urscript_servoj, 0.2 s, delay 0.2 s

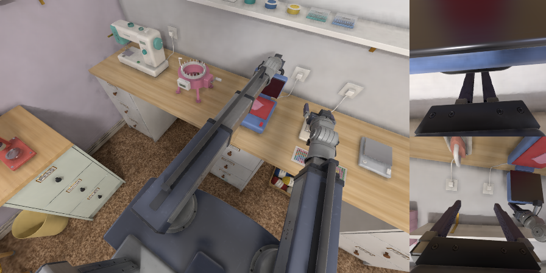R joints -4 -1 13 2 -21 -1, 693 -124 263, 93 7 -36, -7 100 0, 80. L joints -4 150 137 -9 -22 10, 967 131 256, 93 0 -37, 0 100 0, 14. Torso joints 661. Camera 34 43 800, 45 28 -85, 52 -85 0
servoj([-0.0611, -0.001, 0.013, 0.0286, -0.3616, -0.0254]) # right
rq_move(0) # right
servoj([-0.0638, 0.150, 0.137, -0.1628, -0.3804, 0.1726]) # left
rq_move(209) # left
set_torso([0.661])

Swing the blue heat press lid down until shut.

servoj([-0.0612, 0.000, 0.011, 0.0286, -0.3620, -0.0254]) # right
servoj([-0.0651, 0.147, 0.133, -0.1530, -0.4085, 0.1637]) # left
